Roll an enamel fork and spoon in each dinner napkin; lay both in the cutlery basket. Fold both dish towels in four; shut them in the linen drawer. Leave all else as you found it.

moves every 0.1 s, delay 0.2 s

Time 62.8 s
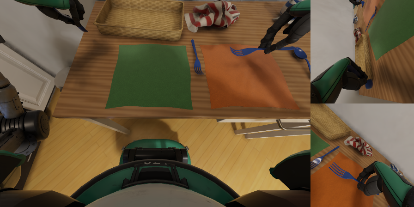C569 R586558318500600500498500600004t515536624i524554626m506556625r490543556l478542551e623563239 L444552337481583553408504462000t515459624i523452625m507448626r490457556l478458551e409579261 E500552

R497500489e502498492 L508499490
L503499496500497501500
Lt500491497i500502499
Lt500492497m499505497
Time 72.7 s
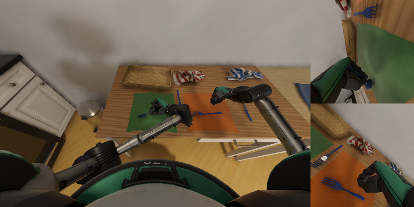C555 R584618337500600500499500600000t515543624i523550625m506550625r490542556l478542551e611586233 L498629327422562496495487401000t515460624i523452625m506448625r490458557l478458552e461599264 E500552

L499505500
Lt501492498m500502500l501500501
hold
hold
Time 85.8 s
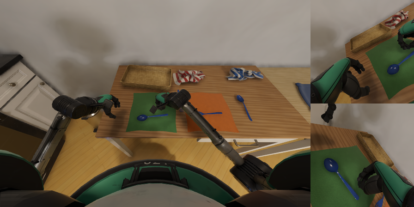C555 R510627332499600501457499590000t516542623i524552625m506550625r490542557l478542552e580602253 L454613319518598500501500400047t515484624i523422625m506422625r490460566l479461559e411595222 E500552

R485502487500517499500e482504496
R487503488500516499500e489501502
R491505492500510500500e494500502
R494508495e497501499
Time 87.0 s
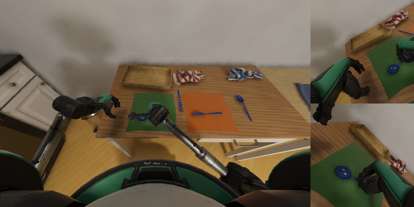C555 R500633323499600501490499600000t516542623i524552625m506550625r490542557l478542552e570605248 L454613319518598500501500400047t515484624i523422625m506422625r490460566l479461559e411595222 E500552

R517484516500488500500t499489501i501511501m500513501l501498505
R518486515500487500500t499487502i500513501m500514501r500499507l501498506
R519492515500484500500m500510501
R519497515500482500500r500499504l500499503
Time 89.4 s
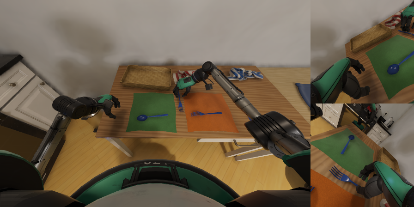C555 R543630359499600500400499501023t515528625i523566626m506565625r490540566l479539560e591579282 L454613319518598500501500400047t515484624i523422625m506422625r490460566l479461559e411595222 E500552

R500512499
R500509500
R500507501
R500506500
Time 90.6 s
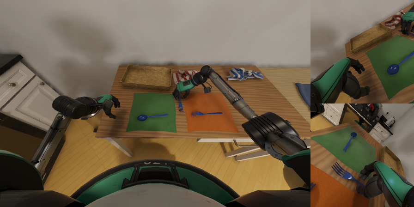C555 R544635358500600500400500501023t515528625i523566626m506565625r490540566l479539560e591581282 L454613319518598500501500400047t515484624i523422625m506422625r490460566l479461559e411595222 E500552

R500499500
hold
hold
Rt500496500i500506501m500497498
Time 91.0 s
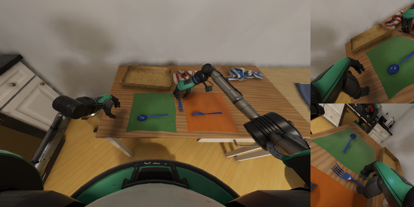C555 R544633358499600500400499501023t515528625i523566626m506565625r490540566l479539560e591580282 L454613319518598500501500400047t515484624i523422625m506422625r490460566l479461559e411595222 E500552

Rt500484502i498519502m499485486
Rt500470501i495531501m499479468
Rt501466498i496531498m500482456
Rt501475496i494521495m501492468
Rm501500482
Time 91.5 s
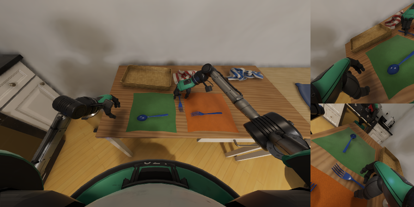C555 R544633358499600500400499501047t514507627i520591628m505546602r490540566l479539560e591580282 L454613319518598500501500400047t515484624i523422625m506422625r490460566l479461559e411595222 E500552

Rm501501493
hold
hold
R500501500t500508501i500498500
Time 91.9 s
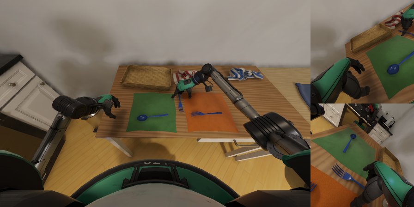C555 R544633358499600500400499501069t515488623i516601625m506544575r490540566l479539560e591580282 L454613319518598500501500400047t515484624i523422625m506422625r490460566l479461559e411595222 E500552

Rt500514501i500492500
R500502499t500515500i500490500
R500502499t499513493i499493499
R500502499t500513485i499492491
R500502500t500511484i500489483
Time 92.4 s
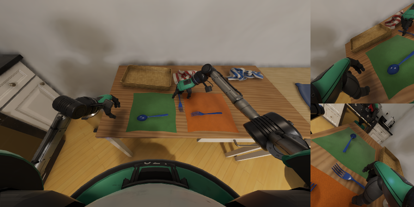C555 R544633358499600500400499501052t515501624i516593626m507543574r490540566l479539560e591580282 L454613319518598500501500400047t515484624i523422625m506422625r490460566l479461559e411595222 E500552

R500502500t501509489i501489483
R500502500t501511495i501491490
R500502499t501510498i501490497
R500502498t501511500i501489500
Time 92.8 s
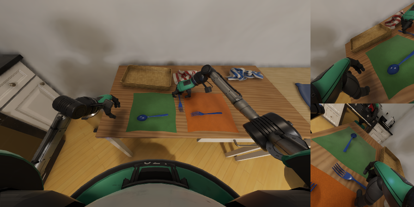C555 R544634358499600500400499501031t516516608i516579611m507543574r490540566l479539560e591581282 L454613319518598500501500400047t515484624i523422625m506422625r490460566l479461559e411595222 E500552

R500502499t500502500i500499499
R500502499t500499499i500499499m500500498r500500498l500501498
R500502500t500496500i501496500m499500500r500500499l501500500
R500502499t501501500i501496501r500500501
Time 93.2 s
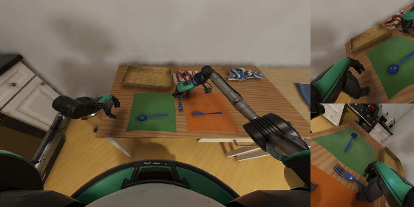C555 R544635358499600500400499501014t517527607i517568608m507543574r490540566l479539560e591581281 L454613319518598500501500400047t515484624i523422625m506422625r490460566l479461559e411595222 E500552

Rt501503500i501496500m500500501r500500501l500500501
R500502499t501504500i500498500
Rt500504500
R500502499t500499500
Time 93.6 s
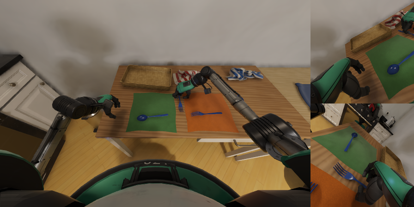C555 R544636357499600500400499501014t517526607i518566608m506543574r490540566l479539559e591581281 L454613319518598500501500400047t515484624i523422625m506422625r490460566l479461559e411595222 E500552

R500501500t500501499i500497499m500500498r500500498l501500499
Rt500501500i500499500m500501500r500500501l501500500
Rt500502499i500498499m500500499r500500499l500500499
Rt500501500i500501500m500500501r500500501l500500501
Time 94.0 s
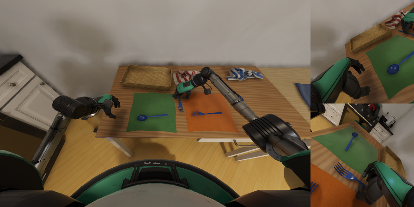C555 R544637357499600500400499501011t517528606i518564608m506543574r490540566l479539559e591582281 L454613319518598500501500400047t515484624i523422625m506422625r490460566l479461559e411595222 E500552

hold
R500502500
R500505500
R499506500
R499506500
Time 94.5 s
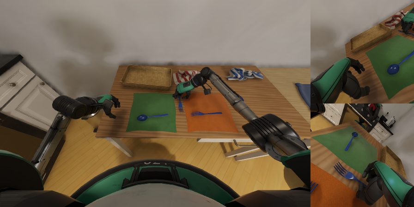C555 R544637357499600500400499501009t517530606i518564607m506543574r490540566l479539560e591582281 L454613319518598500501500400047t515484624i523422625m506422625r490460566l479461559e411595222 E500552

R499506500
R500506500
R500506500
R500505499
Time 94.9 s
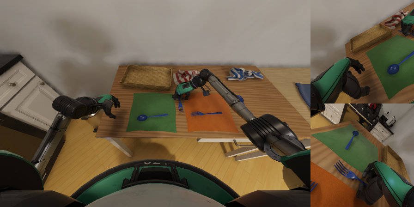C555 R544640357499600500400499501009t517530606i518564607m506543574r490540566l479539560e590582281 L454613319518598500501500400047t515484624i523422625m506422625r490460566l479461559e411595222 E500552

R500505499
R500505500
hold
hold
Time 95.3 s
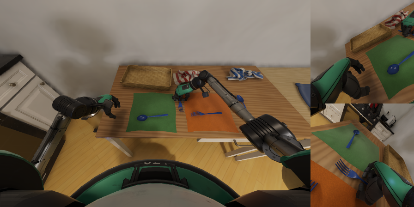C555 R544642357499600500400499501009t517530606i518564607m506543574r490540566l479539560e589583281 L454613319518598500501500400047t515484624i523422625m506422625r490460566l479461559e411595222 E500552

Ri500500501
hold
Rt500502501i500498501
Rt500505500i500495500
hold
Ri501495500
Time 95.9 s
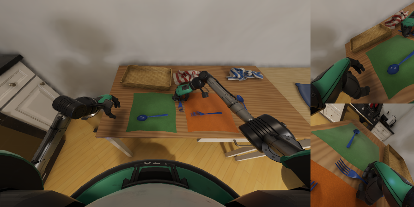C555 R544643357499600500400499501008t518531606i518563608m506543574r490540566l479539560e589583281 L454613319518598500501500400047t515484624i523422625m506422625r490460566l479461559e411595222 E500552

Rt500502500i501495500
hold
Rt500502500i500495500
Rt500502500i500495500
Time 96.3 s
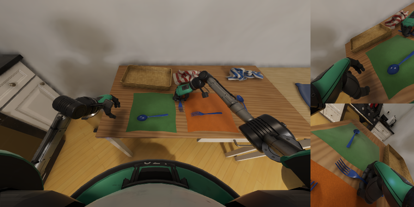C555 R544643357499600500400499501000t518535606i519557608m506543574r490540566l479539560e589583281 L454613319518598500501500400047t515484624i523422625m506422625r490460566l479461559e411595222 E500552

Rt500498500i499500500
Rt500501498i500499498m500500499r500500499l500500499
Rt501503498i501498498m500500497r500500497l500500497
Ri501497498l501500497
Rm500500497r500500497
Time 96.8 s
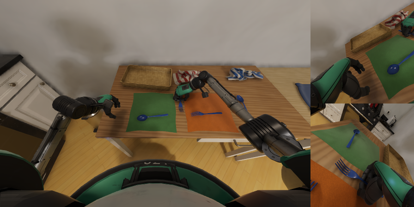C555 R544643357499600500400499501000t517535606i519555607m506544573r490540566l479539559e589583281 L454613319518598500501500400047t515484624i523422625m506422625r490460566l479461559e411595222 E500552

R500499499t500503499i500497499m500500497r500500497l501501498
R499496500m500500497l500500498
R500492500m500500497r500500497l500500498
R500489500i500497499m500500497r500500497l500500498
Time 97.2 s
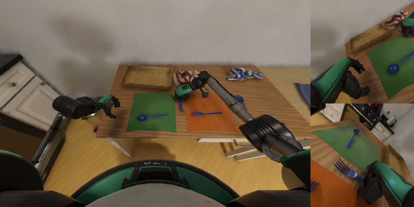C555 R544643357499600500400499501000t518536606i519554607m507544569r490540562l479540556e589583281 L454613319518598500501500400047t515484624i523422625m506422625r490460566l479461559e411595222 E500552

R500489500t500502500m500500497l500501498
R500490500i500498500m500501498r500501498l500501498
R500491500m500501498
R500494500m500501499r500501499l500501499
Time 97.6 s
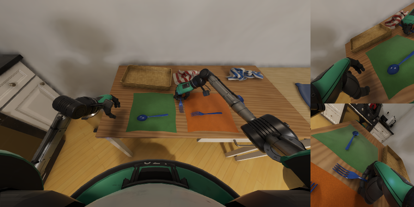C555 R543639357500600501400500501000t518538605i519551606m507544566r490540559l479540553e590582281 L454613319518598500501500400047t515484624i523422625m506422625r490460566l479461559e411595222 E500552

Rm500500501r500501500l500500501
Rm500499502r500501501
Rm500499503r500500502
R499499500499500500500l501500501
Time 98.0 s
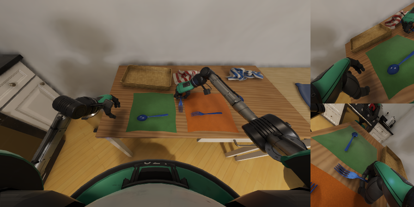C555 R544637357499600500400499501000t518539606i519551607m507545565r490541558l478541553e591582281 L454613319518598500501500400047t515484624i523422625m506422625r490460566l479461559e411595222 E500552

R499497500496500500500
R499494501492500500500
R499493501489500500500
R499492501489501500500
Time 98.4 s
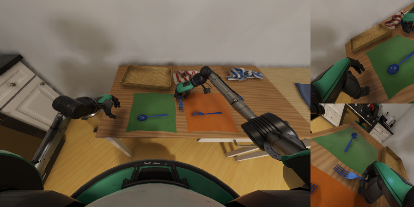C555 R543636357499600497400500501000t518539606i519551607m507544567r490541560l479541554e590581282 L454613319518598500501500400047t515484624i523422625m506422625r490460566l479461559e411595222 E500552

R499493500489501500500
R500493500489500500500
R499493500489500500500
R499493501489501500500
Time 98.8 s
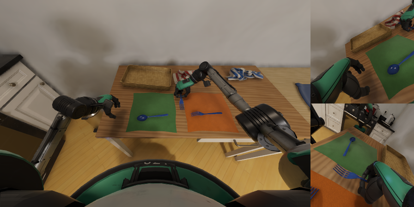C555 R543633357499598481400500502000t518539606i519551607m507544567r490541560l479541554e585578288 L454613319518598500501500400047t515484624i523422625m506422625r490460566l479461559e411595222 E500552

hold
Rm500500501
hold
R501499500500500500500
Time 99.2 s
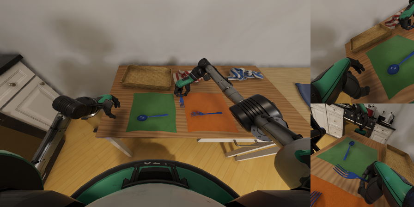C555 R543631357499595470400500503000t518539606i519551607m507544567r490541560l479541554e580573293 L454613319518598500501500400047t515484624i523422625m506422625r490460566l479461559e411595222 E500552

hold
hold
R495500497500505500500
R490499493500510500500
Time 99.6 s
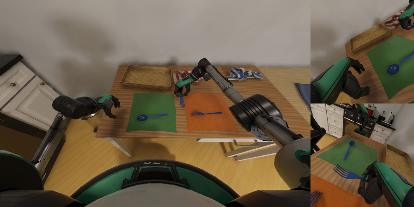C555 R543631357499595470400500503000t518539606i519551607m507544568r490541560l479541554e580573293 L454613319518598500501500400047t515484624i523422625m506422625r490460566l479461559e411595222 E500552

R488499491500513500500
R488498491500513500500m500500499
R488498492500514501500
R488498492500514501500
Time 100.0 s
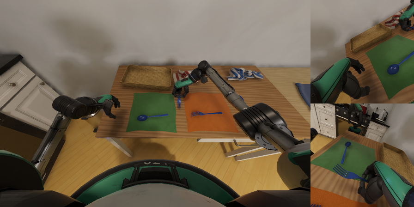C555 R539631354495595470401500517000t518539606i519551607m507544568r490541560l479541554e584578289 L454613319518598500501500400047t515484624i523422625m506422625r490460566l479461559e411595222 E500552

R488498492500513501500
R488498492500513500500
R487498491500513500500e511507484
R487498491500513500500
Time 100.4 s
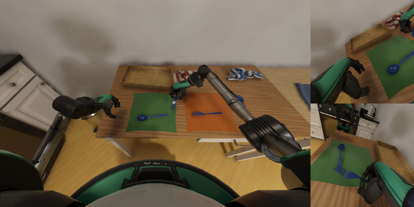C555 R534630351489595472406500535000t518539606i519551607m507544567r490541560l479541554e589583281 L454613319518598500501500400047t515484624i523422625m506422625r490460566l479461559e411595222 E500552

R487498491500513501500
R488499492500513501500
R487499492500513501500
R487499491500513500500
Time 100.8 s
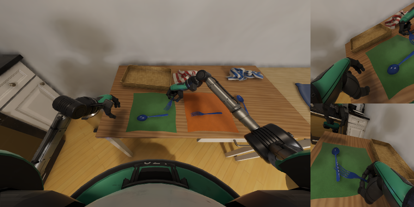C555 R528630347484595474415499552000t518539606i519551607m507544567r490541560l479541554e593586274 L454613319518598500501500400047t515484624i523422625m506422625r490460566l479461559e411595222 E500552

R487500490499514500500
R486501489499514500500t500502499i500498499
R485501488500514500500r499501499
R485500487500513500500t500503499i500497499m500501499l500500499
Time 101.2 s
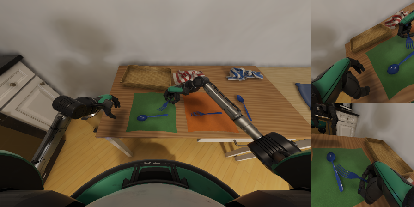C555 R523630344479595477426500568000t518539606i519551607m507544567r490541560l479541554e594589269 L454613319518598500501500400047t515484624i523422625m506422625r490460566l479461559e411595222 E500552

R484500487500513500500r500501498
R484500487500514500500m500501498
R484500487500514500500t501503499l500500499
R484500487500514500500i501497498
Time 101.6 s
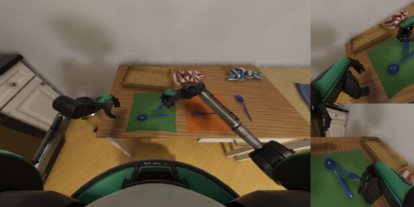C555 R516630339475595482441500581000t517539606i519551607m507544566r490542558l479541553e595592263 L454613319518598500501500400047t515484624i523422625m506422625r490460566l479461559e411595222 E500552

R484501487500514500500
R484501487500514500500t500504498
R485501487500513500500t500502499i500498499
R485500488500513500500m500499502r500500501l500500501
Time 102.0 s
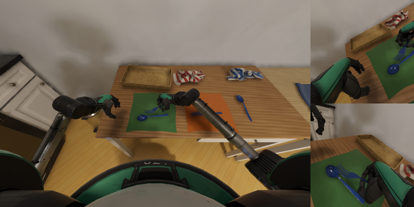C555 R510630334471595487458500591000t518539606i520550607m507545565r490542558l478541553e592596256 L454613319518598500501500400047t515484624i523422625m506422625r490460566l479461559e411595222 E500552

R485500488500514500500r500499502
R485500488500514500500m500499503l501500502
R485501488500514500500
R487502490500513499500
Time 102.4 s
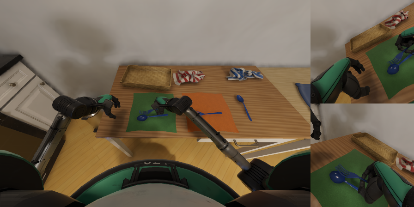C555 R504630329469595493477500597000t518539606i519551607m507544566r490542559l478541553e585601250 L454613319518598500501500400047t515484624i523422625m506422625r490460566l479461559e411595222 E500552

R491504494500508500500
R494506496500503500500
R498508498
R500509499
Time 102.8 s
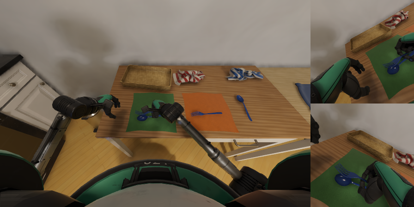C555 R499632325469595498491500600000t518539606i519551607m507543567r490541560l479541555e578604245 L454613319518598500501500400047t515484624i523422625m506422625r490460566l479461559e411595223 E500552

R501510500
R500509500
R500505500
Rm500501500
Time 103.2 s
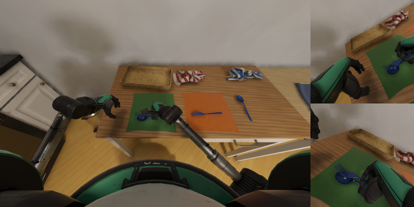C555 R499635325469595498492500600000t518539606i519551607m507543567r490541560l479541555e578604244 L454613319518598500501500400047t515484624i523422625m506422625r490460566l479461559e411595222 E500552

hold
hold
R499501499
R498503498
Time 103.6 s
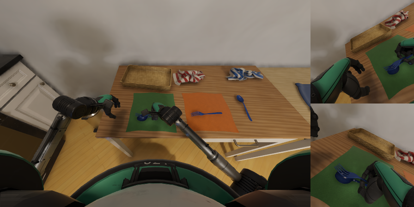C555 R499636325469595498491500600000t518539606i519551607m507544567r490541560l479541555e578604243 L454613319518598500501500400047t515484624i523422625m506422625r490460566l479461559e411595222 E500552

R498505497
R498505497
hold
hold
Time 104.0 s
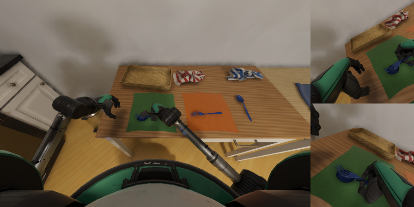C555 R498638324469595498491500600000t518539606i519551607m507544567r490541560l479541555e577604243 L454613319518598500501500400047t515484624i523422625m506422625r490460566l479461559e411595222 E500552

hold
Rt500501499i500500499
Rt500495502i499507501m499500502r500500502l500500502
Rt500489502i498515501m499501504r500498503l501498503
Rt500487501i498517500m499499506r500498504l500498503
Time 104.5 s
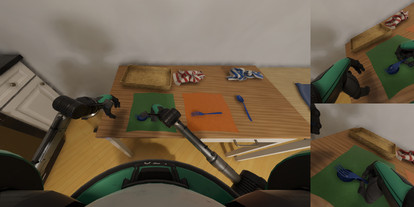C555 R498638324469595498491500600000t517539606i519551607m507544567r490541560l479541555e577604242 L454613319518598500501500400047t515484624i523422625m506422625r490460566l479461559e411595222 E500552

Rt500490501l500499503
Rm500499503r500500502
Rt500498499
Rr500501501l500500501
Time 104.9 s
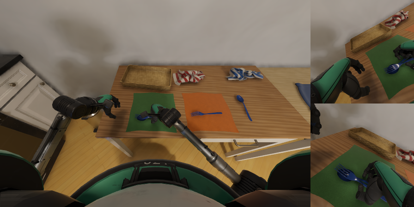C555 R498638324469595498491500600014t517527607i517568608m506544573r490539564l479539558e577605242 L454613319518598500501500400047t515484624i523422625m506422625r490460566l479461559e411595222 E500552

Rr500501501
hold
hold
R501490500
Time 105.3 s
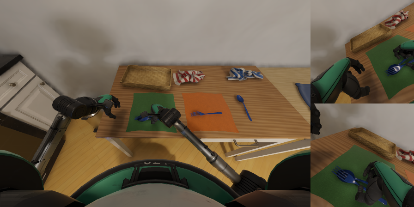C555 R498638324469595498491500600017t517525606i517569608m506543574r491540565l479539560e577604242 L454613319518598500501500400047t515484624i523422625m506422625r490460566l479461559e411595222 E500552

R502481500
R504477500
R507479498
R514483496500501498500
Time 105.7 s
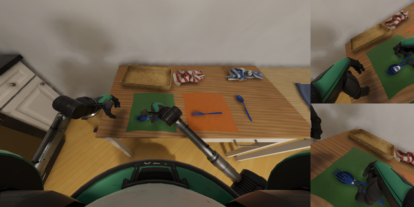C555 R499633324469595498492500600017t517525606i517569608m506543574r491540566l479539560e577604243 L454613319518598500501500400047t515484624i523422625m506422625r490460566l479461559e411595222 E500552

R522487493500502497500e516496496
R529489490500503496500e522494492
R533490488500503496500
R535490487500502496500
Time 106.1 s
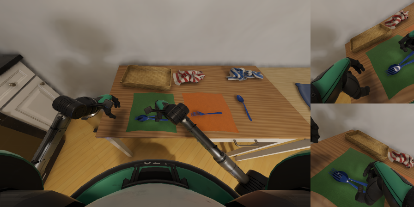C555 R506627322471596499493499600017t517525606i517569608m506543574r491540566l479539560e581603242 L454613319518598500501500400047t515484624i523422625m506422625r490460566l479461559e411595222 E500552

R535491487500502496500
R534491488500503496500
R531493489500503497500
R519495493
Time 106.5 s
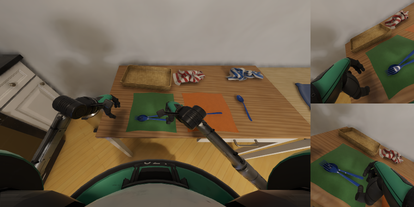C555 R520623317476597500497499600017t517525606i517569608m506543574r491540566l479539560e592600237 L454613319518598500501500400047t515484624i523422625m506422625r490460566l479461559e411595222 E500552

R507498497499500499500
hold
hold
hold
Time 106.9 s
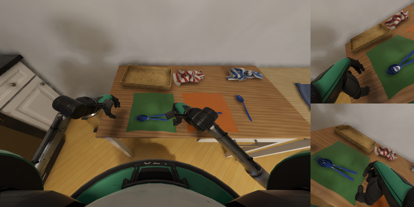C555 R527621315478598500499500600017t517525606i517569608m506543574r491540566l479539560e598596233 L454613319518598500501500400047t515484624i523422625m506422625r490460566l479461559e411595223 E500552

hold
Rt500499501i500501502m500500501
Rt500494509i500508511m500501512
Rt500482517i501522517m499514535
Rt500471516i505531514m499537547
Rt498470507i505524505m500558537
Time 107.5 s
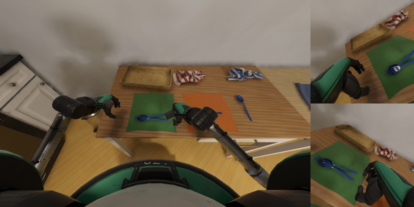C555 R527621315479598500499500600019t517523609i517572612m506543577r491540566l479539560e598596233 L454613319518598500501500400047t515484624i523422625m506422625r490460566l479461559e411595223 E500552

Rt498481500i505511500m501549516
Rt498491498i503504499m501529502
hold
hold
